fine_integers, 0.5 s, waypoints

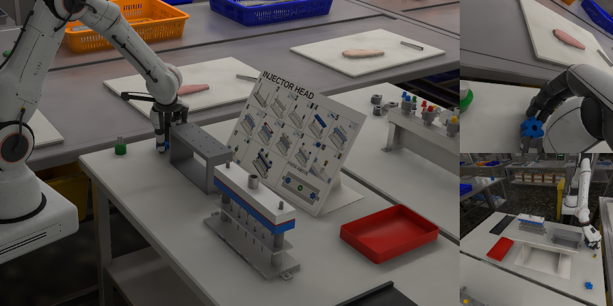R 628 126 878, 0 0 -100, 70 72 0, 32, tips 21 37 177, 34 91 178, 8 92 178, -14 57 85, -30 57 77. Base. Camera -518 -1332 1811, 62 63 -46, 72 -69 4
62753,12576,87835,11818,29095,44,3237,2147,3748,17665,3379,9056,17837,835,9174,17783,-1408,5745,8475,-3008,5722,7663,0,0,0

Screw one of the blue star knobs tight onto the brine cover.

62814,12559,89177,11817,29095,44,1747,2210,5201,17357,3266,8294,17652,816,8497,17556,-1398,6008,7956,-3057,5915,7203,8,6,0
